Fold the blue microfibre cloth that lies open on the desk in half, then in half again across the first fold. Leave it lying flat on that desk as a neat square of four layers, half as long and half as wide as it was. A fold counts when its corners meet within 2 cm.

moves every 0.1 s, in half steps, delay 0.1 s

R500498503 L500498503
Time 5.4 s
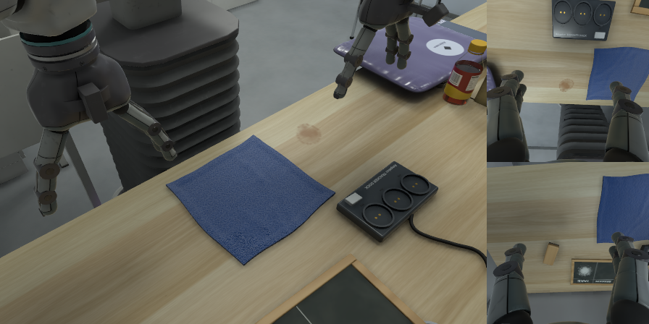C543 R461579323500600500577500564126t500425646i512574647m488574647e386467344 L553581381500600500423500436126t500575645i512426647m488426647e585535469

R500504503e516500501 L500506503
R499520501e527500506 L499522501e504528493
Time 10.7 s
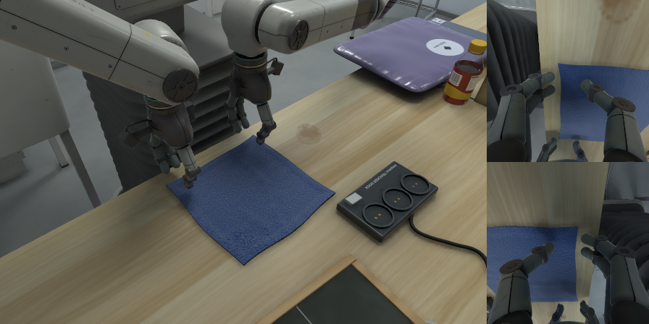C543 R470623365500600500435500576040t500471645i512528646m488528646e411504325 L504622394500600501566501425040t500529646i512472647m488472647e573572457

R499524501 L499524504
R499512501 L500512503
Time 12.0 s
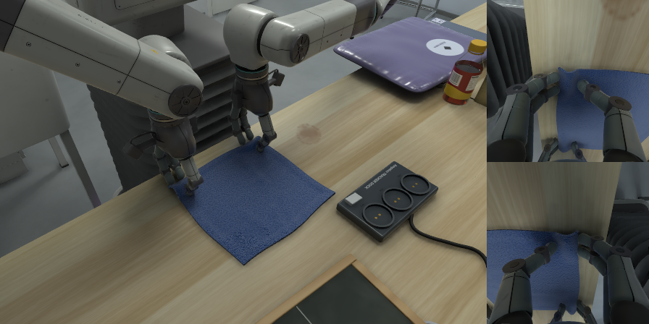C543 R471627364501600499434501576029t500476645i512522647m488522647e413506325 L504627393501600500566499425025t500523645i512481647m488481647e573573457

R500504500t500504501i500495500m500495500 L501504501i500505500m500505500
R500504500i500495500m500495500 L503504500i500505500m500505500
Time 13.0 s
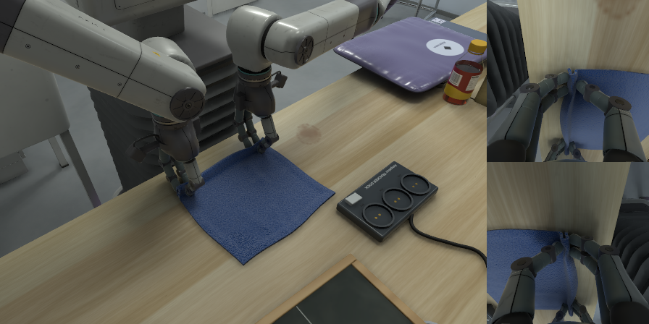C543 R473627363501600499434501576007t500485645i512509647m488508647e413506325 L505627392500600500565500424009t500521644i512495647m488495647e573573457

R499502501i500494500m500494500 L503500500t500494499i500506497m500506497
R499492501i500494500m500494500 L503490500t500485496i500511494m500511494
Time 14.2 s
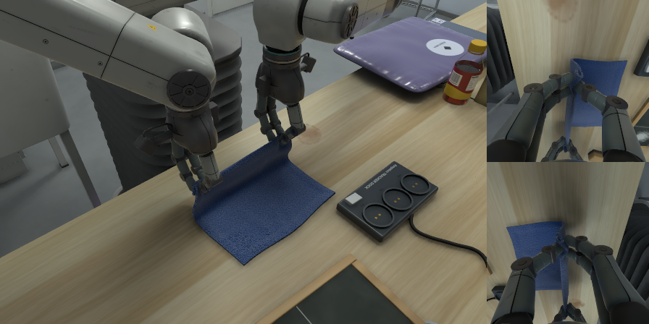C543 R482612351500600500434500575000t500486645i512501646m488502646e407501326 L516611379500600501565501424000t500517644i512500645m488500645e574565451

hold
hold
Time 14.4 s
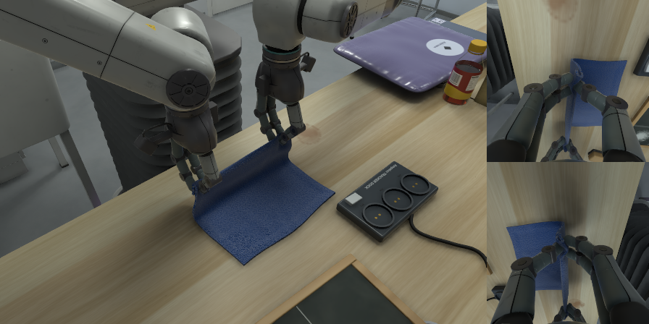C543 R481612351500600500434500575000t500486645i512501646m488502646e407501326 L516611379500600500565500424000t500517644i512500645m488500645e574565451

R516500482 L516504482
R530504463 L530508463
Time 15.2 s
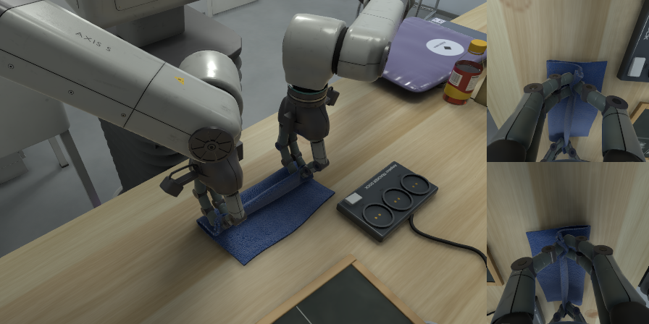C543 R491622339500600500434500576000t500486645i512501646m488502646e415508324 L525621366500600501565501424000t500517644i512500645m488500645e572566448

R500514500 L501516501
R499504501
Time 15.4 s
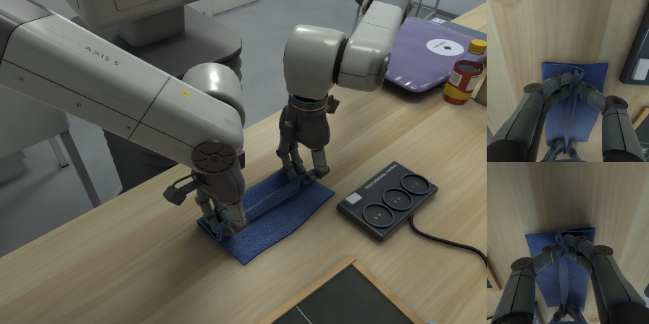C543 R491624338500600500434500575000t500486645i512501646m488502646e417509324 L525624366500600500565500424000t500517644i512500645m488500645e572567448

hold
hold
Rt500517492i500489494m500488494 Lt500485494i500510494m500510494
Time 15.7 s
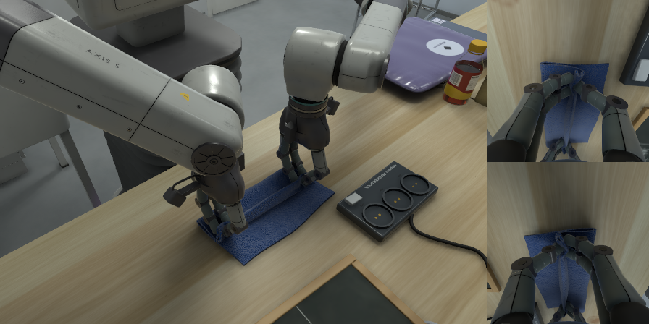C543 R491625338500600500434500575000t500486645i512501646m488502646e417510324 L525624366500600500565500424000t500517644i512500645m488500645e571567448

Rt500505496i500504498m500503498 Lt500496498i500495499m500495499
Rt500491500i500521501m500520501 Lt500508501i500479501m500479501
Rt500485501i500521501m500521501 Lt500513502i500478501m500478501
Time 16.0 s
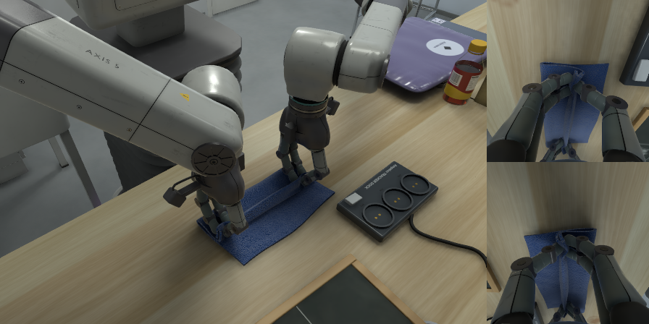C543 R491625338500600500434500576001t500486644i512503645m488504646e417510324 L526624366500600500565500424001t500516643i512497645m488498645e571567448

R501496501t500483502i500526502m500526501 Lt500515502i500474501m500474501
Rt500490501i500514501m500514500 Lt500508501i500485500m500485500
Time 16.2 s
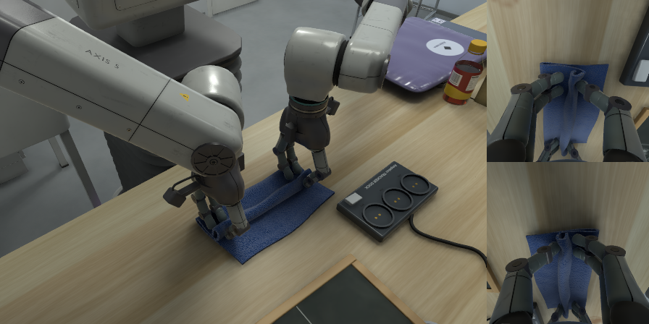C543 R491625338500600500434500576025t500476645i512518646m488518647e417510324 L526624366500600500565500424024t500524645i512483646m488483646e572567448

Rt500497500m500507500 Li500492500m500492500
Ri500501500 Li500498500
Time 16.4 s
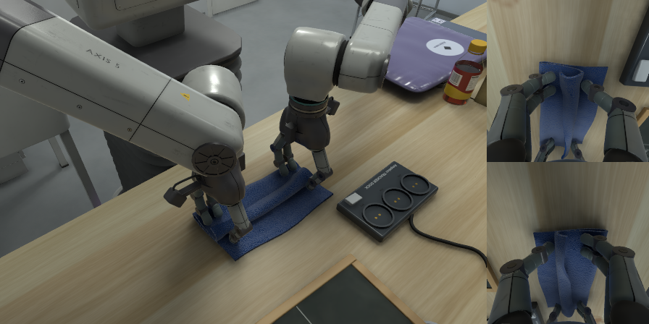C543 R491625338500600500434500576041t500470646i512528647m488528647e417510324 L526624366500600500565500424040t500529645i512472646m488473646e572567448

L500496500
R501496499499500499500 L503496497497500497500
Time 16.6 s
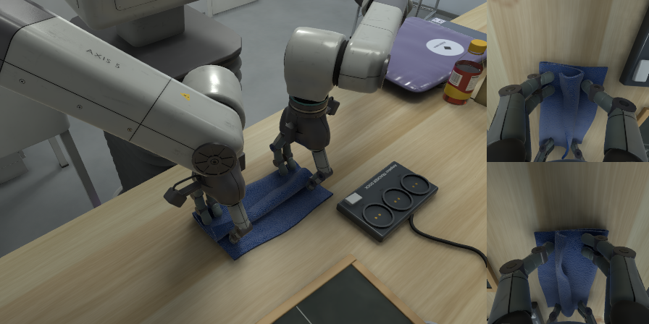C543 R491625338500600500434500576041t500470645i512528647m488528647e417510324 L526624366500600500565500424041t500530645i512472646m488472646e572567448

R507496493494500495500 L508496494494500495500
R512496487490500491500 L513496488490500491500
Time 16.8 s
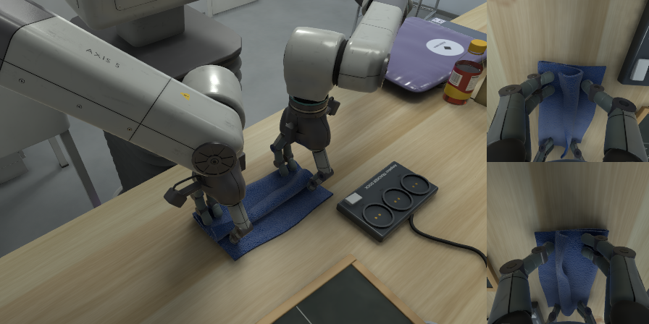C543 R492625337501600499434502576041t500471645i512528647m488528647e417510324 L526624365501600499565498424041t500530645i512472646m488472646e572567448

R519494482487500488500 L517494481487500488500
R523492477484500485500 L521490476485500487500
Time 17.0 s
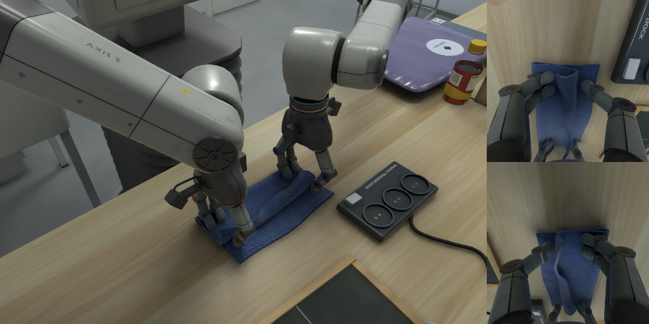C543 R493624335505600494435508575041t500471645i512528647m488528647e417509324 L528624363505600494565492425041t500530645i512472646m488472646e572566448

R523486477485500487500 L523486477484508488500
R521480479487500488500 L521482479485520490500
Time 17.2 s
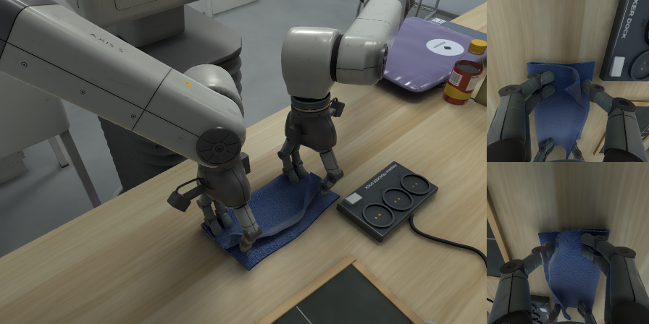C543 R496624332510599488435516575041t500471645i512528647m488528647e418507325 L531623360510599489564485425041t500530645i512472646m488472646e572565448

R510466485e493492502 L515478486491530492500
R497444492499500501500e473488500 L507476495500536497500
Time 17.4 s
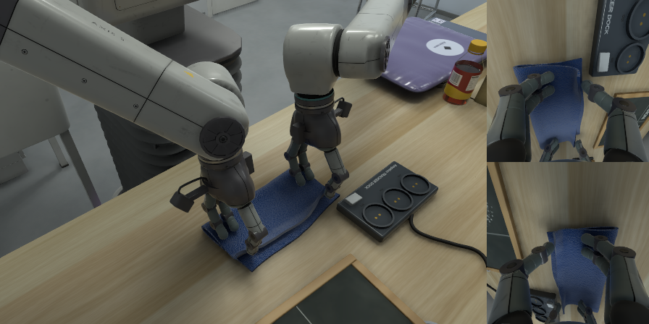C543 R498621330514598484436521574041t500471645i512528647m488528647e418505325 L533621358512598483556479420041t500530645i512472646m488472646e574563448

R481434491503500505500e456482501 L501476501506538500500
R468436488504500504500 L499476501506536500500
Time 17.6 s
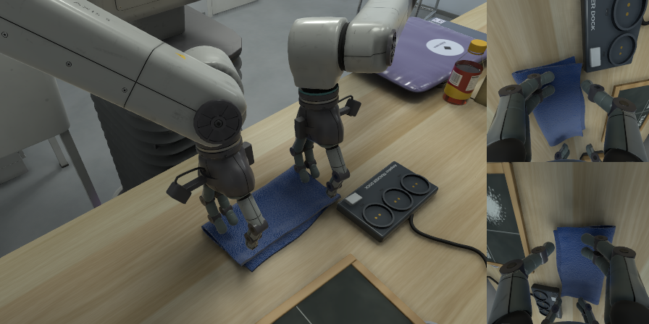C543 R497615329513598485436520574041t500471645i512528647m488528647e415504326 L533619357510598483544480413041t500530645i512472646m488472646e575562449

R455446484506500505500 L498478506506536500500
R448456480506500505500 L498480509507536501500
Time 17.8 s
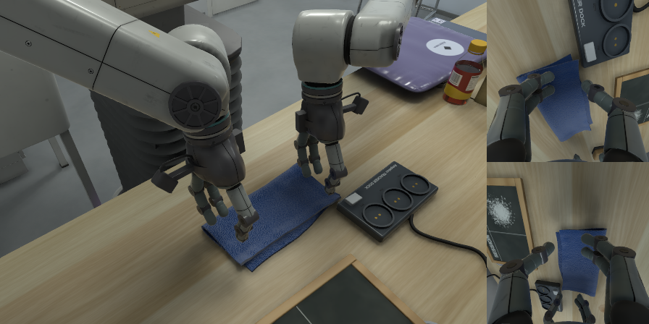C543 R493608327512598487436518574041t500471645i512528647m488528647e409501326 L533617357508598483531482407041t500530645i512472646m488472646e576560449

R444462479506500505500 L498480509508536500500
R441468477506500505500 L496480510507538498500
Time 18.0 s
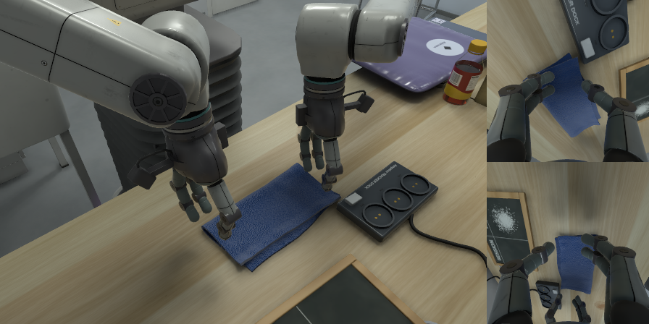C543 R487604325510599489435515575041t500471645i512528647m488528647e401500327 L533615358506599485518484403041t500530645i512472646m488472646e576558449

R438474477506500505500 L495484514506538500500
R436476475505500507500 L497488519507536501500
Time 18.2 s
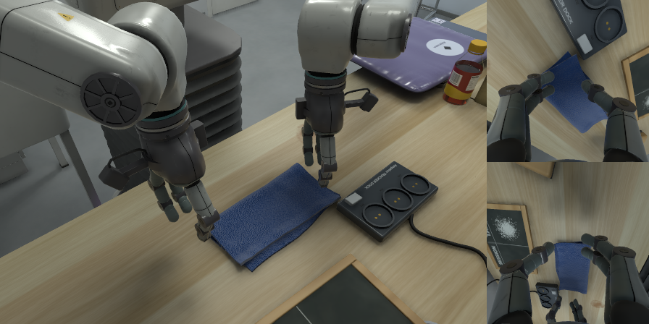C543 R480601322508599491435512575041t500471645i512528647m488528647e393500328 L532613359505599487503487401041t500530645i512472646m488472646e577557448

R438480477505500507500e444520509 L497494519507536501500
R438484477506500505500 L495500517506536500500
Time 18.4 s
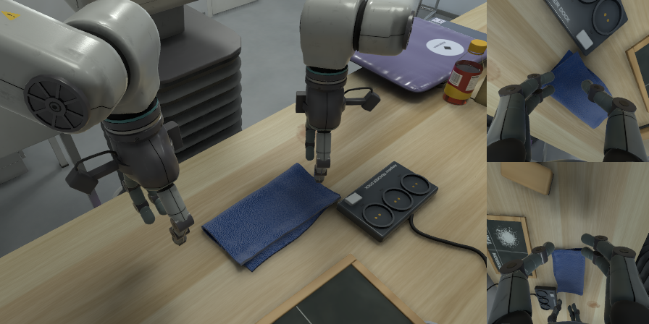C543 R473598319506600493435509575041t500471645i512528647m488528647e386501329 L532612361503599489489490401041t500530645i512472646m488472646e577556449

R438488477506500505500 L495506517508536500500
R444490479503500505500 L495508514508536500500
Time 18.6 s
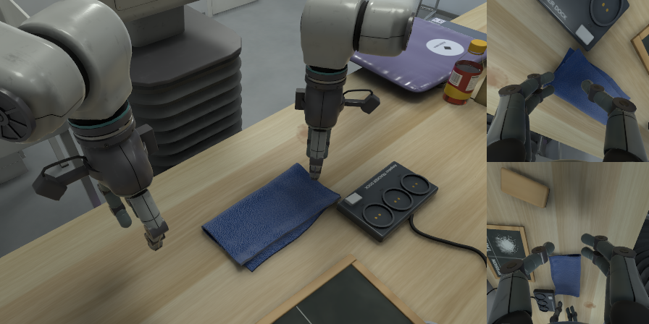C543 R466597317504600496434506575041t500471645i512528647m488528647e378504331 L531613363502600491475492403041t500530645i512472646m488472646e578556449

R452492482503500505500 L495510512506536500500
R458492484503500505500 L499512510506538500500
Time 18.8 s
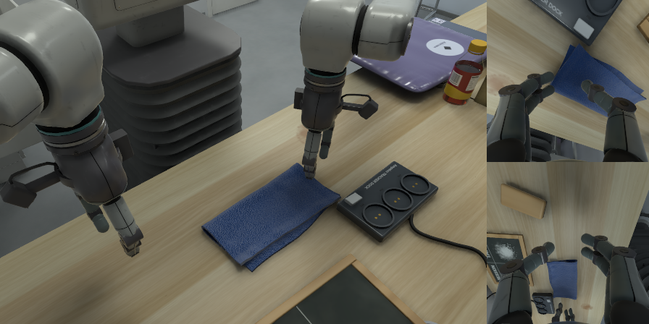C543 R460597314503600497434504575041t500471645i512528647m488528647e372506333 L531614364501600494462495407041t500530645i512472646m488472646e578555449

R464494486 L500510506507538501500
R470494489503500503500 L500506503507536501500
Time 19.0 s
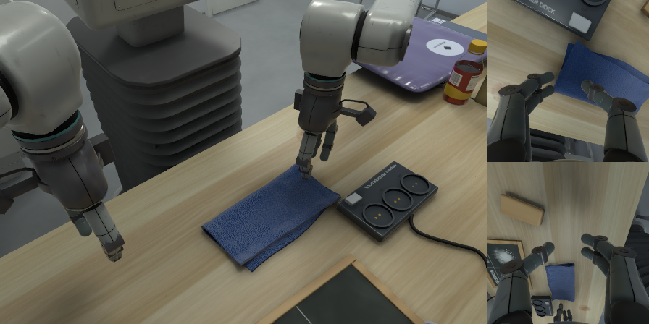C543 R456596312501600499434502575041t500471645i512528647m488528647e369508334 L531616365500600497449497414041t500530645i512472646m488472646e578555449

R478494494 L500504503506528500500
hold
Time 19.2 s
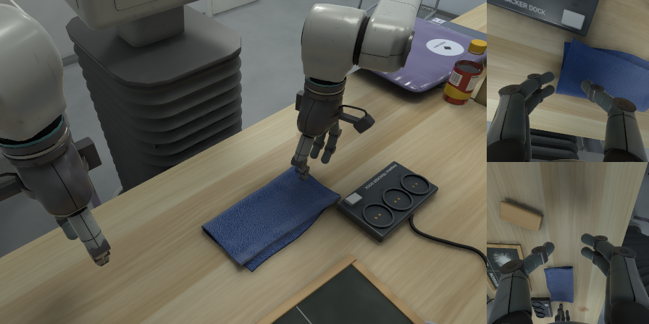C543 R453596311501600500434501575041t500471645i512528647m488528647e366509335 L531616365500600500438500421041t500530645i512472646m488472646e577555448

hold
hold
